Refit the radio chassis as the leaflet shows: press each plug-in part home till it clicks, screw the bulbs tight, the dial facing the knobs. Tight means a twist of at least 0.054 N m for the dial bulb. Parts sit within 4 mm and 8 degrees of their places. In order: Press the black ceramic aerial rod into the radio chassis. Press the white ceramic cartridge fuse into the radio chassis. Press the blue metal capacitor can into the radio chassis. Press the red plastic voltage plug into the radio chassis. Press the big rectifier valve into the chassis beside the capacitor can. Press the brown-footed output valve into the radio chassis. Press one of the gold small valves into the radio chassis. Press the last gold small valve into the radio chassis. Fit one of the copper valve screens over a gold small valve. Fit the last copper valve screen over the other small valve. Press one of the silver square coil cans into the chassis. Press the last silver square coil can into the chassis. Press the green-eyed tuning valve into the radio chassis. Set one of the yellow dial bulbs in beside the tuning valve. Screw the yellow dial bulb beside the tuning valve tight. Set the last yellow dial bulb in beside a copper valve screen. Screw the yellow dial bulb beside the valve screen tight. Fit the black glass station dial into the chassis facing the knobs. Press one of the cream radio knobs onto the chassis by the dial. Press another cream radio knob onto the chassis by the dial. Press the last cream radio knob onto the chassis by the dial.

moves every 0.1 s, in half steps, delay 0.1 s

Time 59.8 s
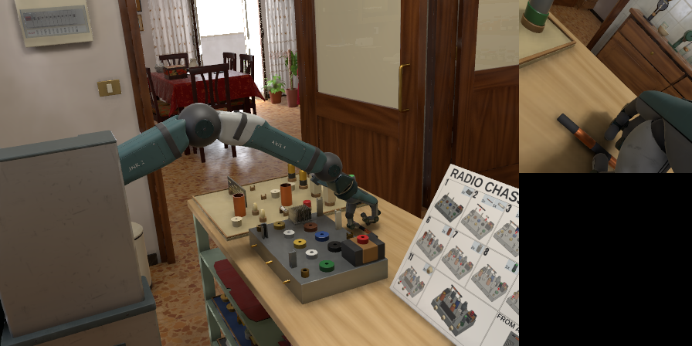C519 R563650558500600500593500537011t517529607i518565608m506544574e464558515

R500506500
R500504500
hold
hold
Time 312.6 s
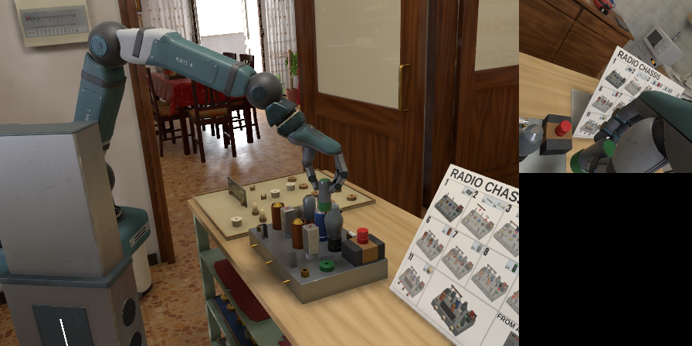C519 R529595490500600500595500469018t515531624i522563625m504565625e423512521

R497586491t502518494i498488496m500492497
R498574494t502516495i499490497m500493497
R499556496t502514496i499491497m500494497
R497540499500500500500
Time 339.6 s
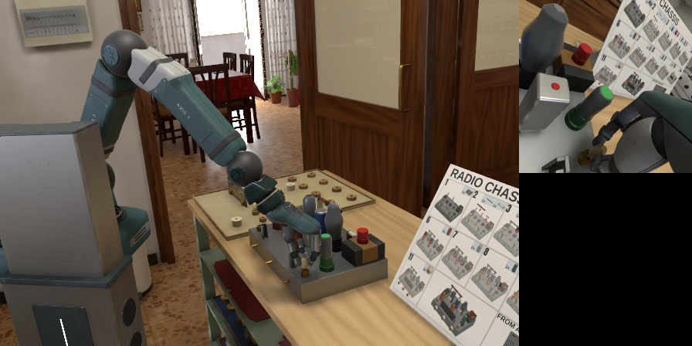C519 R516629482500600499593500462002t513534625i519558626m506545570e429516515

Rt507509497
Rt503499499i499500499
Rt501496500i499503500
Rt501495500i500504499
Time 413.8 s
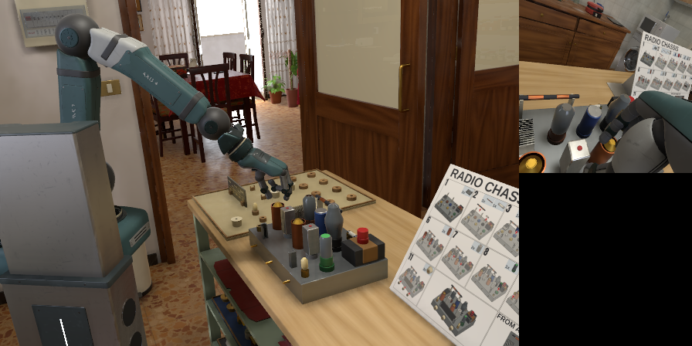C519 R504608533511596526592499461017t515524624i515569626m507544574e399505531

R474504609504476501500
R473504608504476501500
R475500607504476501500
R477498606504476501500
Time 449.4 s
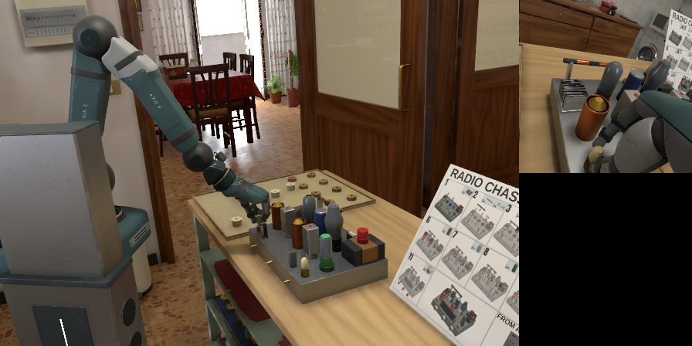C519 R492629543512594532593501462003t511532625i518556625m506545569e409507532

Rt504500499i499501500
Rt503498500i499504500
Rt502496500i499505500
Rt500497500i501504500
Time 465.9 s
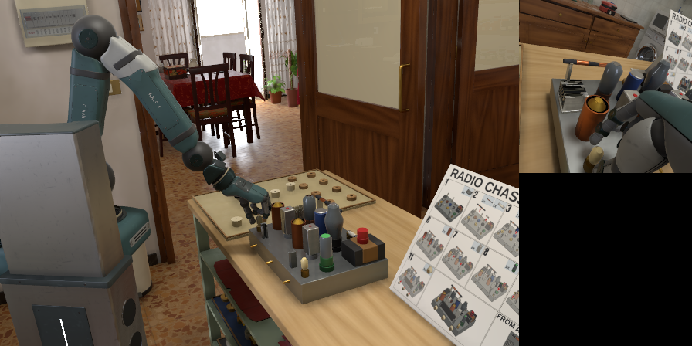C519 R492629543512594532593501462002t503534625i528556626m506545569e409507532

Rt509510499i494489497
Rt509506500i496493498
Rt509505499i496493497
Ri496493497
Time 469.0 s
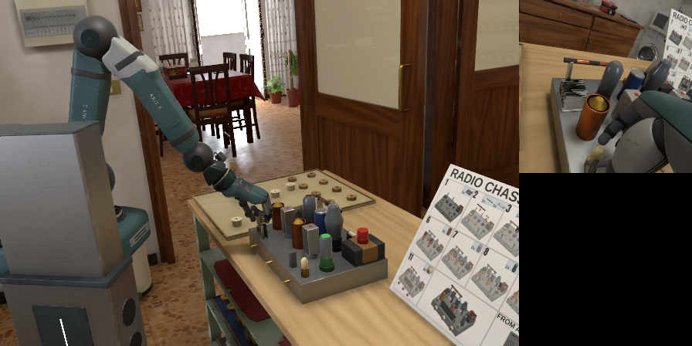C519 R492630543512594532593501462012t515528624i516566625m506544574e410507532

hold
hold
R498502501
hold
hold
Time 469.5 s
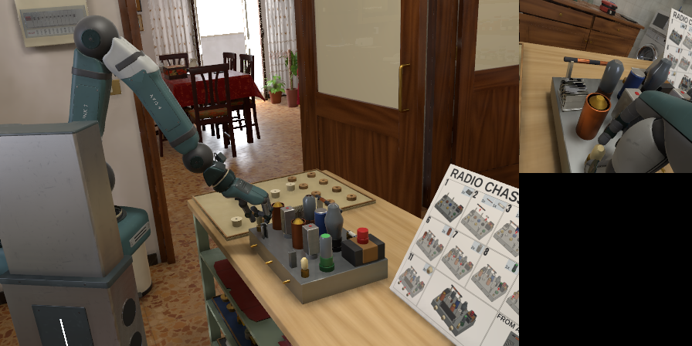C519 R492630543512594532593501462012t515528624i516566625m506544574e410507532

hold
R501502502
hold
R500500500
hold
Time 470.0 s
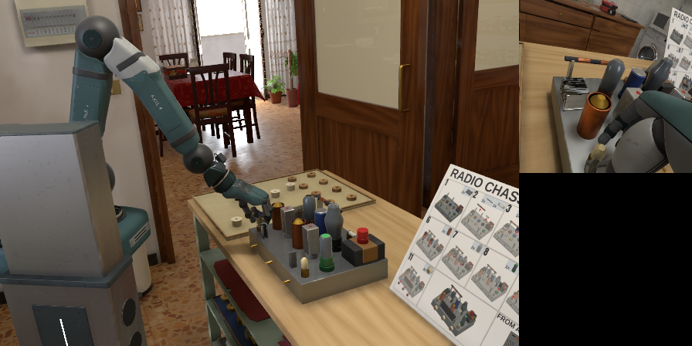C519 R492630543512594532593501462012t515528624i516566625m506544574e411507532

hold
R500498500
R500496500
R500496500
R501496497
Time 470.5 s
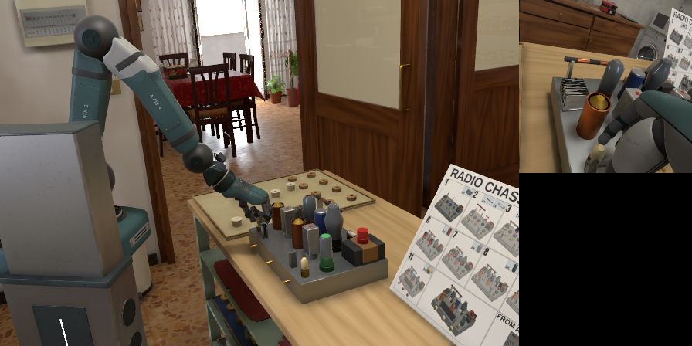C519 R492630543512594532593501462012t515528624i516566625m506544574e410507532

R501496497
R499496498
hold
hold
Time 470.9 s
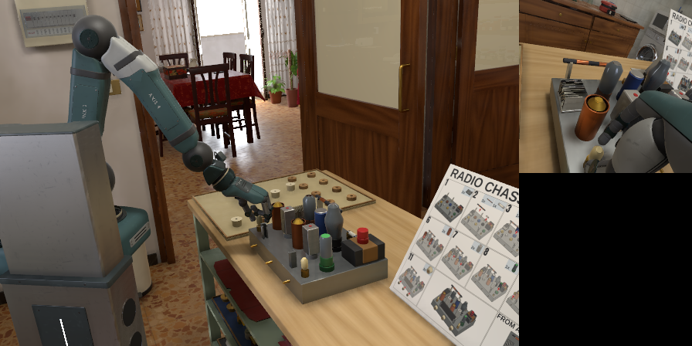C519 R492629543512594532593501462012t515528624i516566625m506544574e409507532

Rt500501500i500499500
Rt500505500i500495500
hold
Ri500495500
Rt500499500i500495500
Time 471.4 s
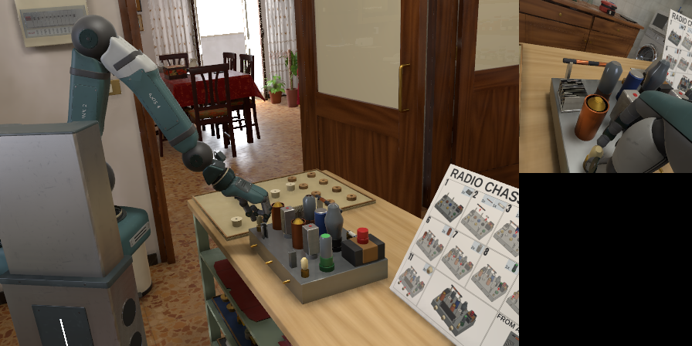C519 R492629543512594532593501462006t515531624i516562626m506544574e409507532

Ri500495500
Ri501494500
Rt500501500i500498499
Rt500506499i501494498m500500499
Rt501510497i502490496m500500497
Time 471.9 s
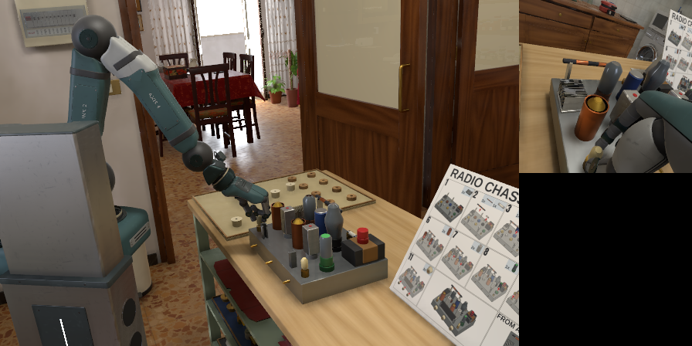C519 R492629543512594532592501462004t515531624i516557626m506544574e409507532

Rt501512497i502488496
Rm500500497
Rt501511497m500500497
Rm500500497
Rm500500497
hold
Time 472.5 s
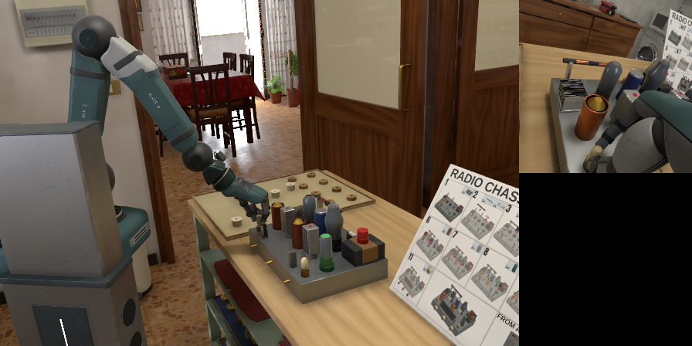C519 R492629543512594532593501462003t515532624i516557625m506544568e409507532

Rm500500497
hold
hold
Rm500500497
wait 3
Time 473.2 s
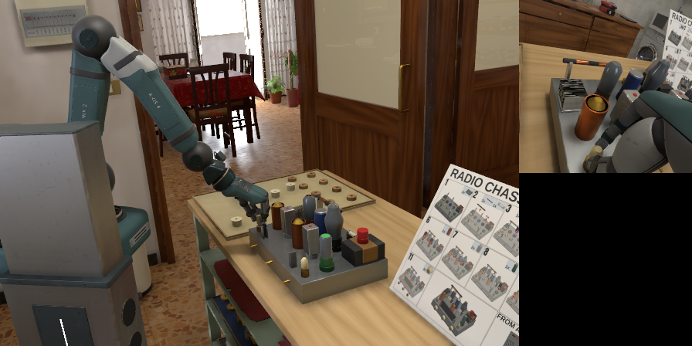C519 R492629543512594532593501462003t515532624i516557625m507544563e409507532

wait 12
Rt501514496i502486495m500501500
Rt502521492i504478490
Rt503523491i505477489
Rt503524491i505476489
Rt502521493i504479491
Rt502513496i503486495m500500499
Rt501510497i502489496
hold
Ri501488496
hold
hold
R502500499504504499500
R503500501506506498500
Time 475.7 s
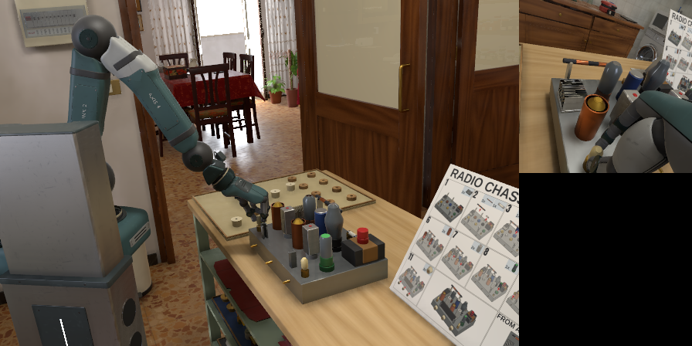C519 R492629542513594532592501461004t515532624i516557626m507545562e409507532

R503500501504504499500
R502500499502502499500t502513496i502488495
R504500501502502499500t503516495i502485494
Rt503518494i503483493
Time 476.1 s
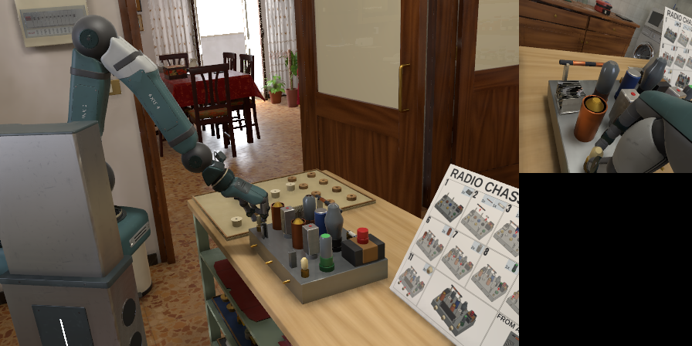C519 R492629543514593534591501459004t514532624i516556625m507545562e409507532

Rt504521493i504481492
Rt504523492i504479491
Rt504525490i502477489
Rt505526490
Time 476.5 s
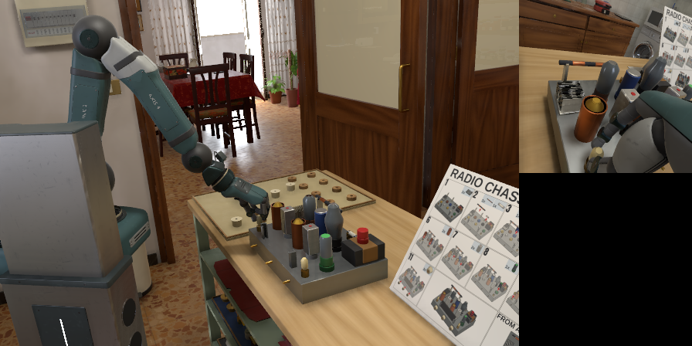C519 R492629543514593534591501459003t513532624i518554625m507545562e410507532

Rt507525491i502479490
R501500497
hold
hold
hold
Rt508526490
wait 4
Rt509526490i503480490
hold
hold
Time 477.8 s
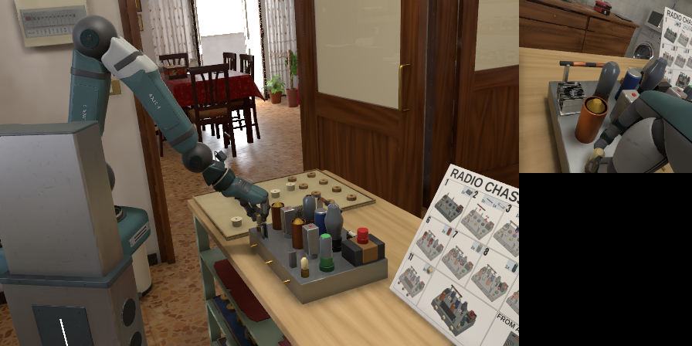C519 R492629543514593534591501459003t514532624i519555625m507545562e409507532

hold
hold
hold
Rt509526490i501479490
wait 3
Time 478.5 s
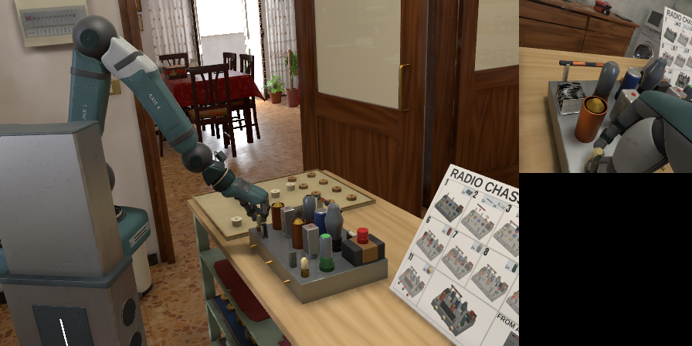C519 R492629543514593534591501459003t514532624i518555625m507545562e409507532

hold
R501500497503504501500
R501500497505508502500
R501500497506508504500t511526490i503480491
R501500497506508504500
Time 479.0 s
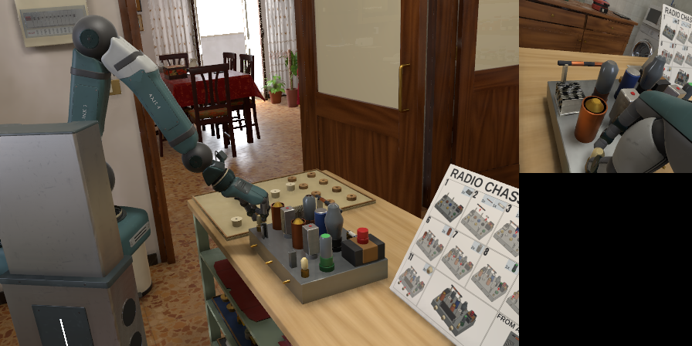C519 R492629543514592536590503456003t514532624i517555625m507545562e409507532

R499500498505508502500
R499500496507508502500
R499500496507508502500
R497500497505508502500
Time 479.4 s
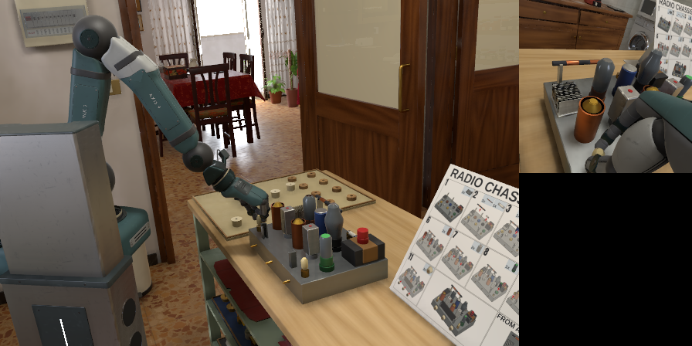C519 R492629543515591539587507451003t517532624i516555625m507545562e409507532

R497502497505506502500t504526489
R495502498t493518493i505478490
R494500500503502501500t492506498i504479490
R492500501503502501500
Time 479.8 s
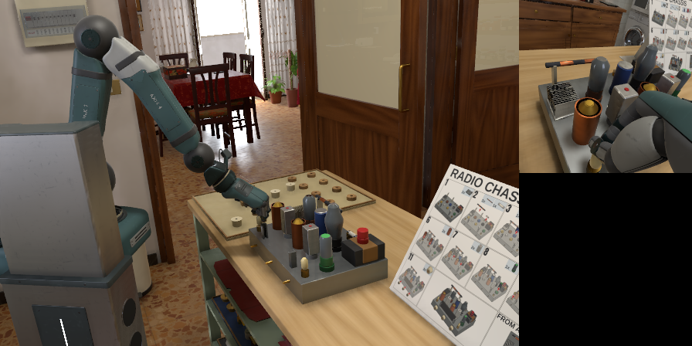C519 R493629542516590541585509448000t526550618i517552624m507545562e410507532

R491500499503502501500t492507497
R492500501503502501500i504478490
R494502500503504501500t489490506i499504501m500499512
R494502500504506501500
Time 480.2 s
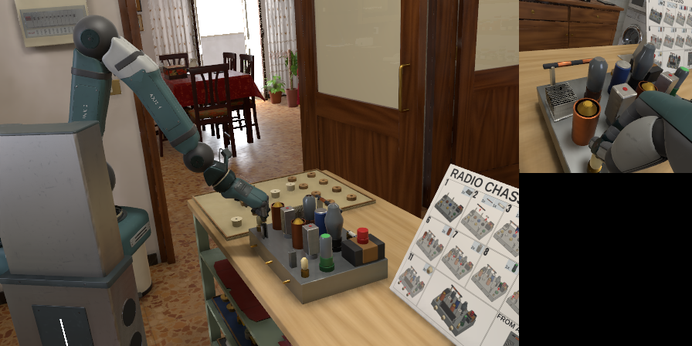C519 R493629542517589543584510446000t526550619i517552625m507545563e410507532

R494502500t490492505
Rt490492503i500497499
Rt492500499i503486495m500500499
R500500500500500500500t493509495i504478491m500500497
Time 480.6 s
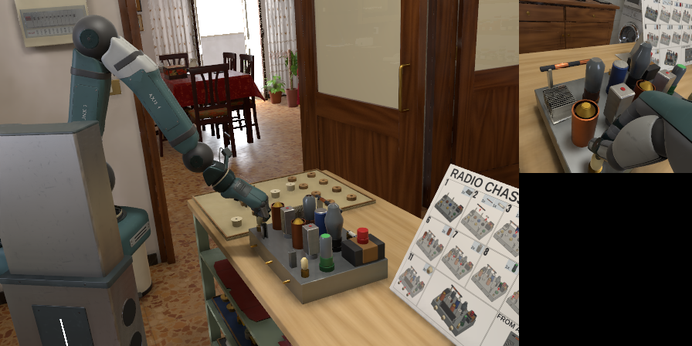C519 R493628542518588544582510444000t525550621i516555625m507544574e409507532

Rt494513493i505476488
Ri504478489m500500497
R498500501m500500497
Rm500500497
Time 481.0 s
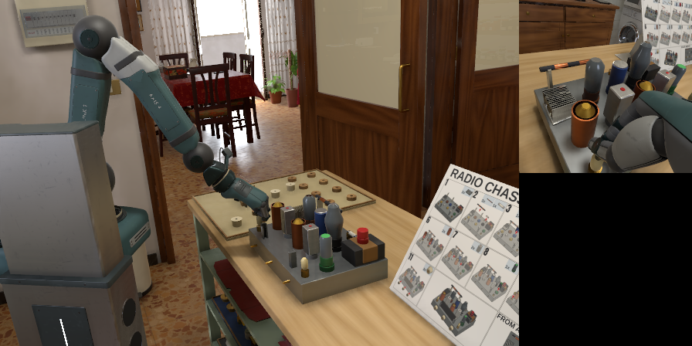C519 R493628542519588544582510444000t525550620i517551624m507544570e410507532

Rm500500497
Rm500500497
Rm500500497
Rm500500497
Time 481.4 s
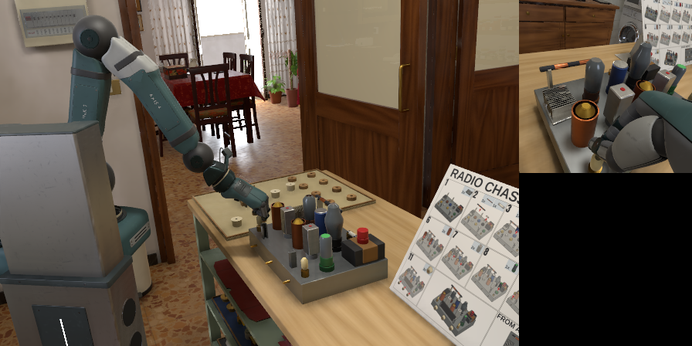C519 R493628542519588544582510444000t525550620i517552624m507544566e410507532

Rm500500497
Rm500501498
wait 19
R498496501t495512495
R498494501t495507496i503484492m500500501
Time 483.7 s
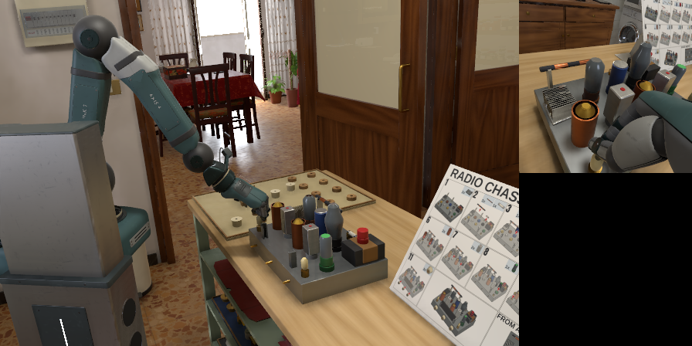C519 R493628542519588544582510444000t525550620i517552624m507545563e409507532

R498490501t492493501i501498498m500501504
R498488501t490480504i499511501m499499509
R499488503496494499500t490479504i498515501m500497509
R499490503489488500500t492483503i498512501m500497505
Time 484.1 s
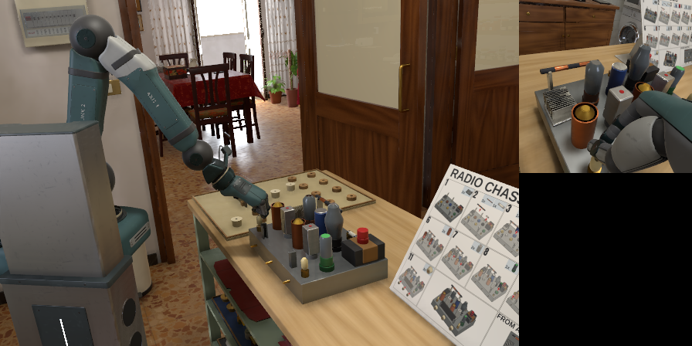C519 R493626542518588544583510445000t521540622i517557625m506544570e407506532

R499494503487484500500t495489501m500500502
R497496503487482500500t498496500m500501501
R498498505485482499500t500499500
R498498505487482498500m500500501
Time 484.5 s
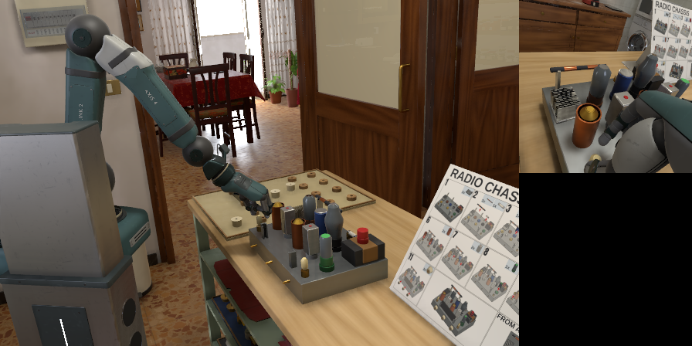C519 R492625543513592537589505454013t515526624i515566625m507543573e405506532

R497498503487484500500
R497498503490486502500
R499498503494490500500
R501498502496494499500
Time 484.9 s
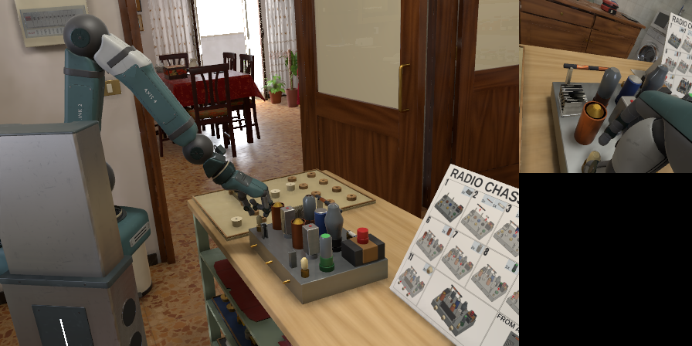C519 R492625543509595530593502465013t515527624i515566625m507543574e404506532

R500498500497496499500
hold
hold
hold
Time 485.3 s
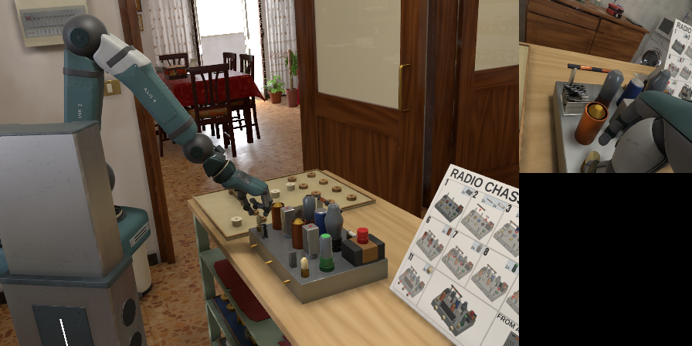C519 R492625543509595529594501467013t515527624i515566625m507543574e404506532

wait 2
R500498500e485512499
Re474520499
Re468526499
Re468526499
